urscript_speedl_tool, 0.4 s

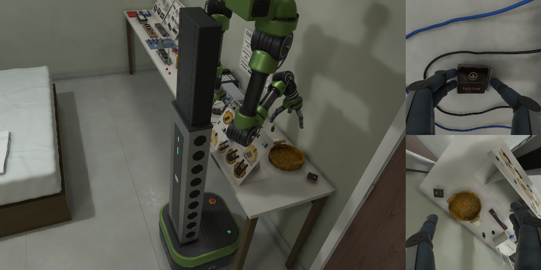R 493 886 1270, 0 100 0, -95 0 30, 126, tips 0 -75 146, 12 74 147, -12 74 147. L 198 1184 1783, -2 100 0, 100 2 6, 58, tips 0 39 145, 12 -36 147, -12 -36 147. Base. Camera 1208, 5 62 78, 100 -8 0

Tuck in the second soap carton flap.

speedl(in_tool([0.000, 0.000, 0.000, 0.00, 0.00, 0.00]), a=5) # right
rq_move(0) # right
set_thumb([0.000, 0.000, 0.000]) # right
set_index([0.000, 0.000, 0.000]) # right
set_middle([0.000, 0.000, 0.000]) # right
speedl(in_tool([0.001, 0.002, 0.012, -0.05, -0.01, 0.00]), a=5) # left
rq_move(167) # left
set_thumb([0.000, -0.004, 0.000]) # left
set_index([0.000, 0.003, 0.000]) # left
set_middle([0.000, 0.000, 0.000]) # left
set_base([0.000, 0.000, 0.000])
